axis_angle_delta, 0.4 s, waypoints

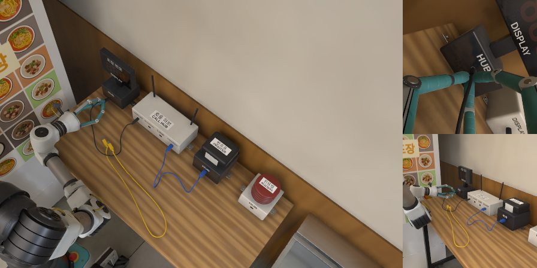R 608 118 47, 96 -15 -24, -1 -87 49, 2, tips 0 -7 200, 7 7 199, -5 2 199. Base. Camera -18 -569 1335, 48 18 -86, 49 -86 10

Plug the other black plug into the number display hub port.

position: 0.5 0.0 0.1; rotation: 0.88 0.43 0.20 0.1; gripper: 0.0; thumb: 0.0 0.3 -0.1; index: -1.0 -0.6 -0.4; middle: 1.2 0.0 -0.4
base: 0.0 0.0 0.0
